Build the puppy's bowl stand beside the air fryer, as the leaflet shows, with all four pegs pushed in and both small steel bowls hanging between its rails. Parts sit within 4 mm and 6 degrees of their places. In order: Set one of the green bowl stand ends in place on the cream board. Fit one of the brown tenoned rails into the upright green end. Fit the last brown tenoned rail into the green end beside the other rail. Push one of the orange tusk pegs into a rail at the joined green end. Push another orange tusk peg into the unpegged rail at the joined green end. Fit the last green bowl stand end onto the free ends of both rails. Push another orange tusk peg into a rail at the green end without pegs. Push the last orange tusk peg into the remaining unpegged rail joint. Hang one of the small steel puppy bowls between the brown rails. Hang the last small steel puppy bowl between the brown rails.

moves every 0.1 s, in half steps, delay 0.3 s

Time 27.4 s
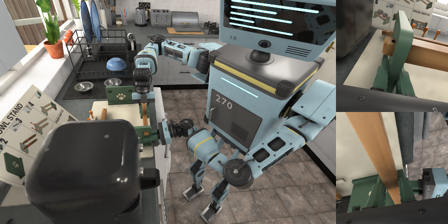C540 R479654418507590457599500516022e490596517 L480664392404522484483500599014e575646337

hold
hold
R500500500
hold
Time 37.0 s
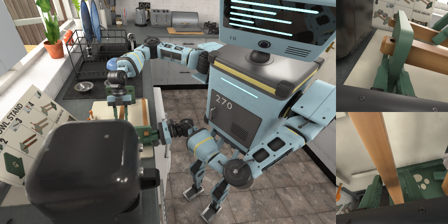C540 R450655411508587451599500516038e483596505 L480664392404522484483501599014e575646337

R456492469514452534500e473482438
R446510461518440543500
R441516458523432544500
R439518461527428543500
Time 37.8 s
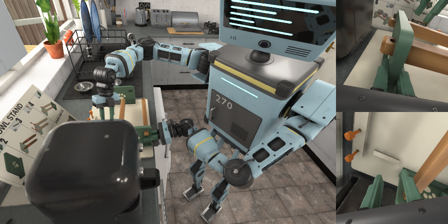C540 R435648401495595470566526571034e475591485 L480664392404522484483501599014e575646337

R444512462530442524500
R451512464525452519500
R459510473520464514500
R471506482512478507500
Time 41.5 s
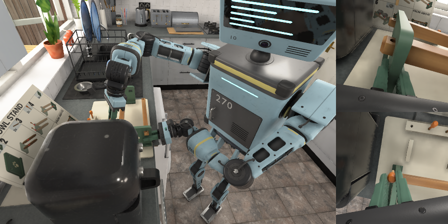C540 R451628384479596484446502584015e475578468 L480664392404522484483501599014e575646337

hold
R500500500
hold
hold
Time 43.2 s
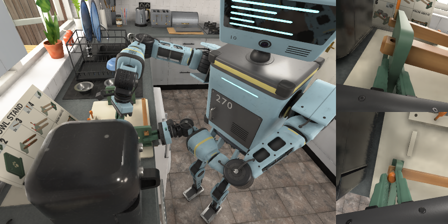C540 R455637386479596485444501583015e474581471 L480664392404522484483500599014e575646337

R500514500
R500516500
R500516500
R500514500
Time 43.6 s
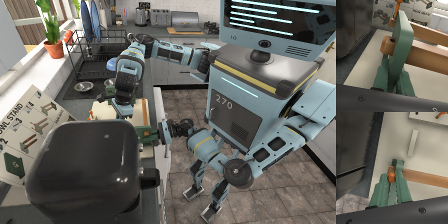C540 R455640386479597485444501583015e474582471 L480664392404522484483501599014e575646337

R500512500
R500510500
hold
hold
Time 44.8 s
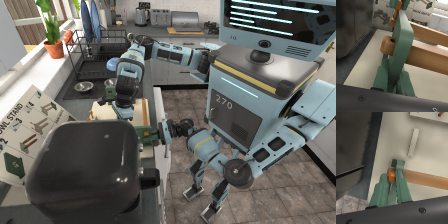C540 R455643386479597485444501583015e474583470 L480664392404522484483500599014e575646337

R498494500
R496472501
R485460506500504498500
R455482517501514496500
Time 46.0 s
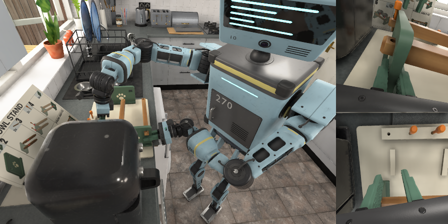C540 R431645394483598492466502594035e474587468 L480664392404522484483501599014e575646337

R452520515500510500500
R475510506
R492504502500502502500
hold
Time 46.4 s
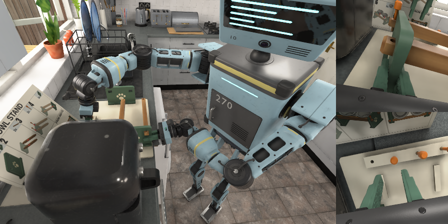C540 R413652400485599496482501598035e473592460 L480664392404522484483501599014e575646337

hold
R495516497
R491532496
R493540497
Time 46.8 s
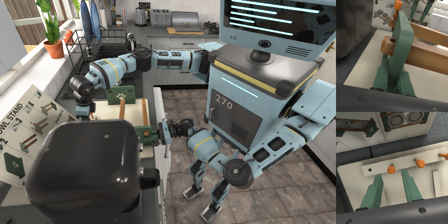C540 R410653401485599496484501599035e473593457 L480664392404522484483501599014e575646337

R496532499
R500518500
hold
hold
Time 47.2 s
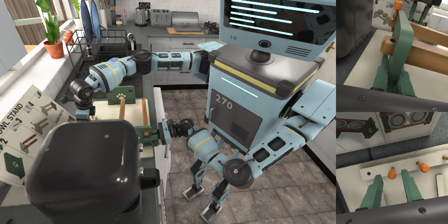C540 R409659401485599496484501599035e474596455 L480664392404522484483501599014e575646337

R500500500500500500465
hold
hold
hold
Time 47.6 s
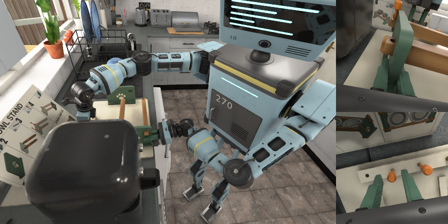C540 R409661401484599496484501599035e474597455 L480664392404522484483501599014e575646337

hold
hold
R500476500
R502450500
R516432496500498500500e499458515
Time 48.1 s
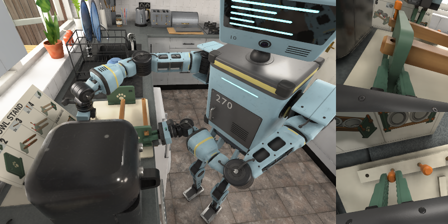C540 R409661401484599496484501599015e474597455 L480664392404522484483501599014e575646337

R534430494500496498500
R552422492500492498500
R565420489500488498500
R577424486500486500500
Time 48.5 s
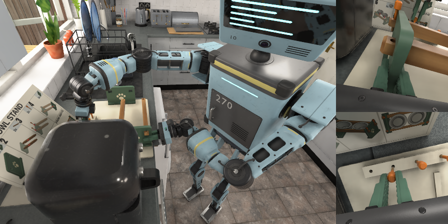C540 R410652401484599496483501599015e474592457 L480664392404522484483501599014e575646337

R587436486500484500500
R597450483500482498500
R603460482500482498500
R605468482500482498500
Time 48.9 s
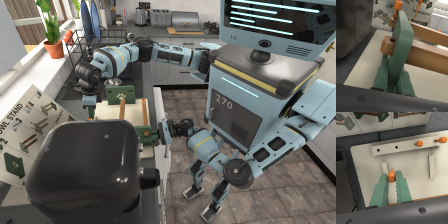C540 R424635398484599495476501597015e474583466 L480664392404522484483501599014e575646337

R607470481500480498500e506478515
R607470481500480498500e507472504
R607474481500480498500
R608484481500482498500
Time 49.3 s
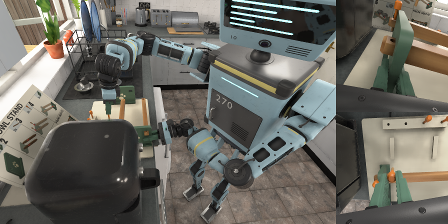C540 R445626395485599492463502593015e475578473 L480664392404522484483501599014e575646337

R607506481500484498500
R593526484500488498500
R575540488500490498500
R544550496
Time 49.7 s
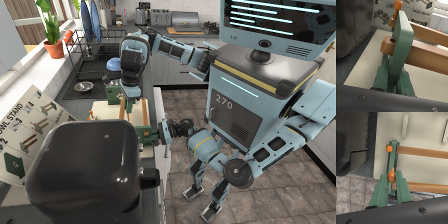C540 R468621391486599490450502587015e477573474 L480664392404522484483501599014e575646337

R516548500
R502532501
hold
hold
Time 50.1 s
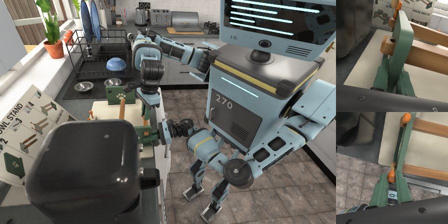C540 R484628389487599489444502583015e476575471 L480664392404522484483500599014e575646337

hold
R498502500
R499506504
R499510506
R499510506
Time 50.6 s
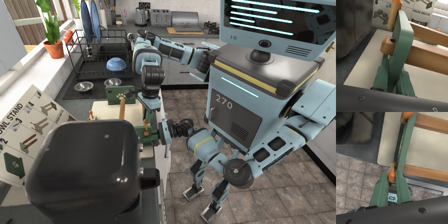C540 R485632389488599489444502583015e475577471 L480664392404522484483501599014e575646337

R499508506
R499510504
R499512502
R500512500
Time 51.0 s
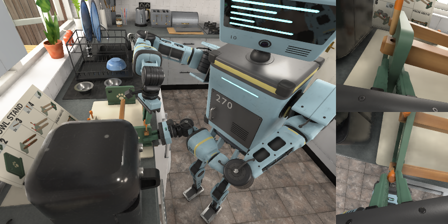C540 R484634390488599489444502583015e475578472 L480664392404522484483501599014e575646337

R500512500e500498498
R500512500
R500516500
R500514500
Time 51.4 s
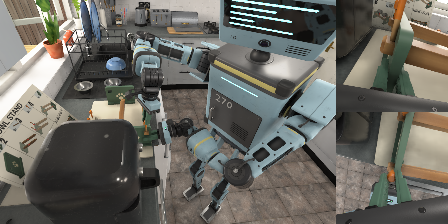C540 R484636391488599489444503583015e475579472 L480664392404522484483501599014e575646337

R500516500
R500514500
R500514502
R500514502
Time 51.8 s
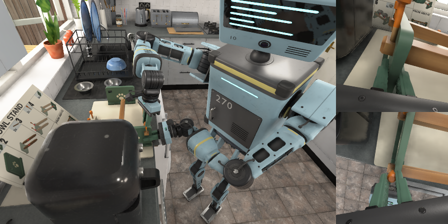C540 R484638391488599489444502583015e475579472 L480664392404522484483501599014e575646337

R500516500
R500516500
R500514500
R500510500
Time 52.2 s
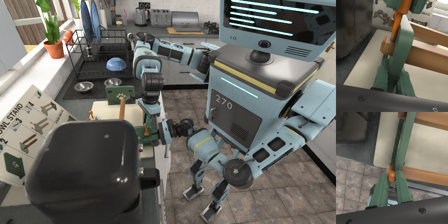C540 R484641391488599489444502583015e475580472 L480664392404522484483501599014e575646337

hold
hold
R500504502500500500517
hold
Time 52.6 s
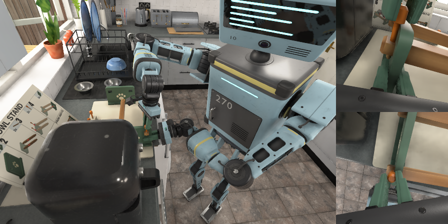C540 R484643391488599489444502583015e474581472 L480664392404522484483501599014e575646337

hold
hold
R498492500500500500513
R495468503501500498500 L499498502504500501500
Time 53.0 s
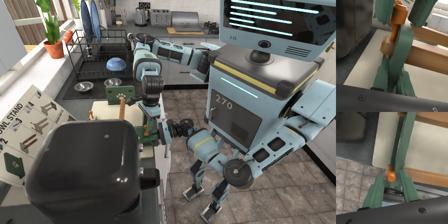C540 R484643391488599489444502583032e474581472 L480664392404522484483501599014e575646337

R487448515501502496500 L499498502506500501500
R465462545502510491500 L499496504506500501500
R444490577503516487500e512508575 L499494504508500500500
R435504589505518485500 L499494506509500502500
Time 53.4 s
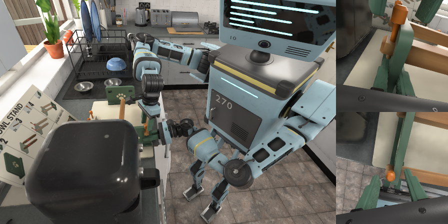C540 R484641391488599489444502583045e475580473 L480664392404522484483500599014e575646337

R433504592505518485500 L499492504509502502500
R435508591508518484500 L500494502507500503500
R435506589509518486500 L500492500507500504500
R435506589507520486500
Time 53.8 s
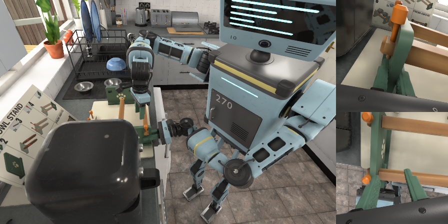C540 R474636405496600492453505588045e477581487 L480664393404523484483496598014e575646338

R435506591507520486500
R433504592509518486500e513504530
R435504589509518486500
R434504587509516488500
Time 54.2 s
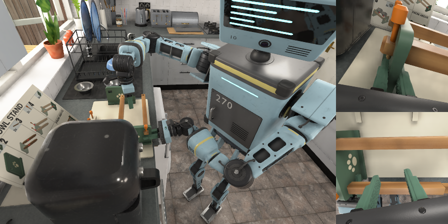C540 R459637424507600496466506594045e481586499 L480663393404523486484492598014e575646338

R439506582508514490500 L500496500503500503500
R450504567506510492500
R464502549505506497500
R483500524
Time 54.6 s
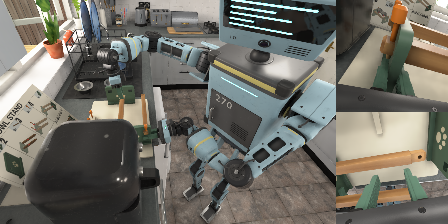C540 R445638444517599500479503598045e483587504 L480663393404523486484492598014e575646338

R496500507 L502498500
hold
hold
hold
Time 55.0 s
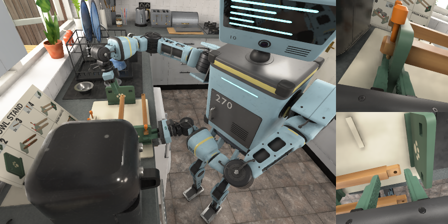C540 R437639455521598502484501599045e483588505 L480663393404523486484492598014e575647338

R495502524
R493502549
R491504568
R490506572
R492520561
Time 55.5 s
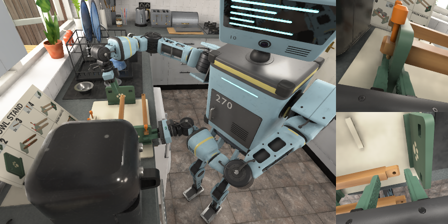C540 R436639456520598503484500599045e483588506 L480663393404523486484492598014e575647338

R494536545
R497548523 L500498500503500503500
R498550509
R500548502
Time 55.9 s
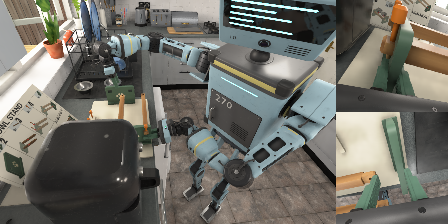C540 R434641470520598502484501599045e487591512 L480663394404523486484492598014e575647338

R502542500
R502526500
hold
hold
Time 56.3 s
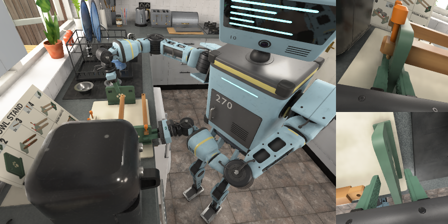C540 R434651474520598503484501599045e488593513 L480663393404523486484491598014e575647338

R500498500500500500460
R500498500500500500460
R500500500500500500462
hold
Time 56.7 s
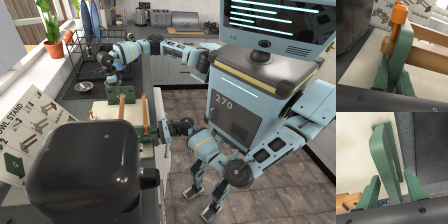C540 R434655474520598503484501599045e488594513 L480663393404523486484491598014e575647338

hold
hold
hold
hold
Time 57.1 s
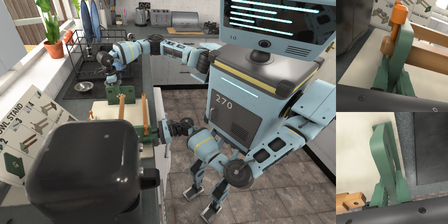C540 R434654474520598502484501599014e488594513 L480663393404523486484491598014e575647338

R512490497
R525480494
R542480488
R558490484500500498500
R566498483
R564500483
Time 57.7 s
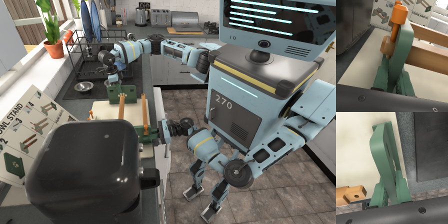C540 R437652473520598503484500599014e489594515 L480663393404523486484491598014e575647338

R553502479
R538504479500500498500
R521502485
hold
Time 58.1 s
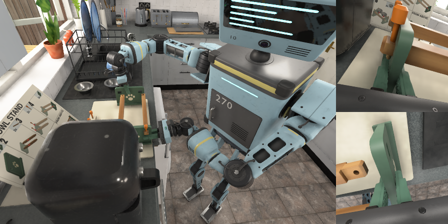C540 R451652469521598503484500599014e494595521 L480663393404523486484491598014e575647338

hold
hold
R501498498
R503500493
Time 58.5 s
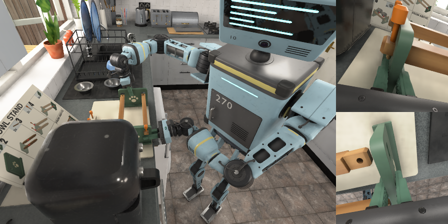C540 R454653466521598503484501599014e495596522 L480663393404523486484491598014e575647338

R504500489500500498500
R503500487
R502498489
R502498489
R504498489
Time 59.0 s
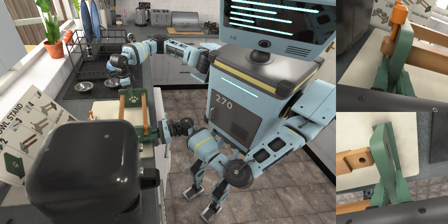C540 R455653465522598503484501599014e494596521 L480663393404523486484491598014e575647338

R503498487
R501498487
R502498489
R504498489
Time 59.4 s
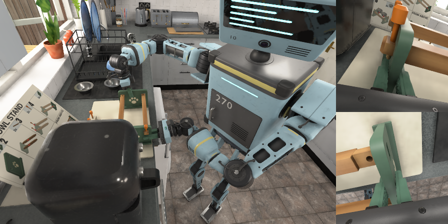C540 R455653463522597502484501599014e493595520 L480663393404523486484491598014e575647338

R504498489e494490493
R504498489
R501498487
R504500489
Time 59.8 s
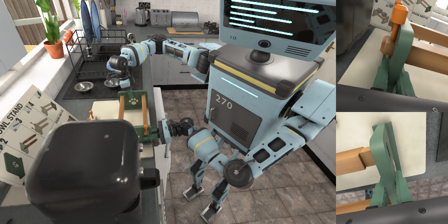C540 R455653460522597502485501599014e492595519 L480663393404523486484491598014e575647338

R502498489
R502498489
R503498487
R504500489 L500498500499500502500
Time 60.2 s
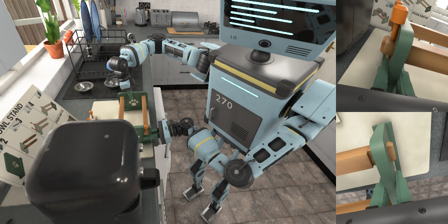C540 R456653458522597503485501599014e491594517 L480663393404523486484491598014e576647338

R503502493500500502500 L501502498492500502500
R501506496 L501506498488500501500
R501506496 L500506500488500501500
L500502500492500502500
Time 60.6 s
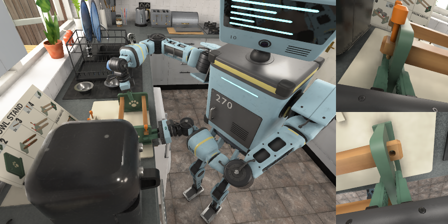C540 R456653456522597503484501599014e490593516 L480663393404522486484492598014e576646338

hold
hold
R500500498500502500522
L501500504
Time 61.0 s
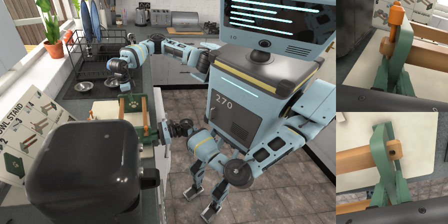C540 R456654455521598503484500599014e490593516 L480664392404522484483498599014e575646338

hold
hold
hold
hold
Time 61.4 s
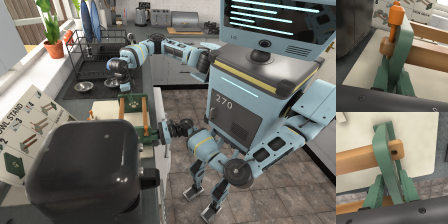C540 R456654455521598503484500599036e489593516 L480664393404522484483499599014e575646338

L500498500
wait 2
L500498500501500504500
R502490500 L500500500500500500526
R500464500
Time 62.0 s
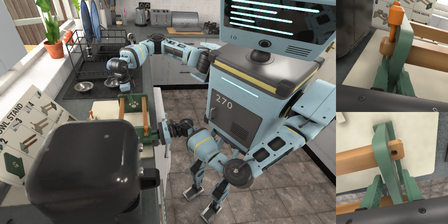C540 R456654455521598503485500599036e489593516 L480664393404522484483499599014e575646338

R495438497498500500497
R485424489499500502500
R470426476499500506500 L506500501
R444446454500500510500 L526496504498500500500
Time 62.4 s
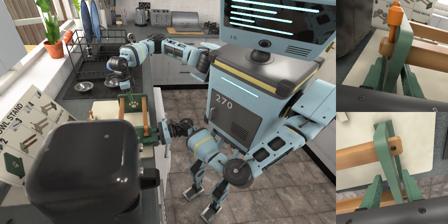C540 R456649455521598503485501599036e490593516 L480664393404522484483499599039e575646338

R421468436499500515500 L543490508
R411486428498500519500e461472423 L553488508
R409498429497500521500 L554482510500504500500
R409502429497500521500 L550468513500516500500
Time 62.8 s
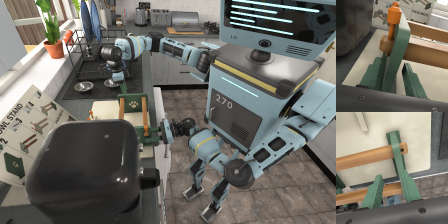C540 R447636448516599502485501599033e486589510 L483664393404522484483500599040e576647337

R409508429497500521500 L543448517501528504500
R411522428498498519500 L539436516501536504500
R417542435498498517500 L537434516501538504500
R432562446497500515500 L530444514501532504500
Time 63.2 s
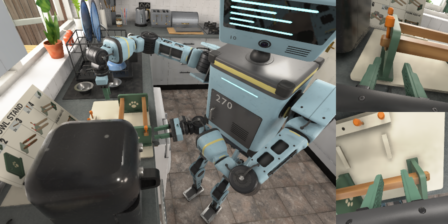C540 R428635433502600500485501599033e478585493 L495658396403522492491500600040e579648332

R445574459498500511500 L521462511500522502500
R460568470500500508500 L512480506500512502500
R473550480499500506500 L502494501
R485524489
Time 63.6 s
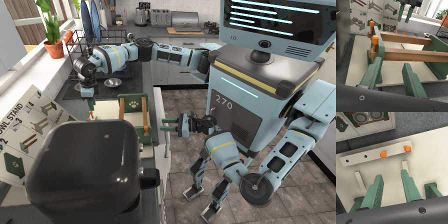C540 R412645420492600498485500599033e474587475 L502646399403519516516499599040e582639320

R495506497
hold
hold
R496520499
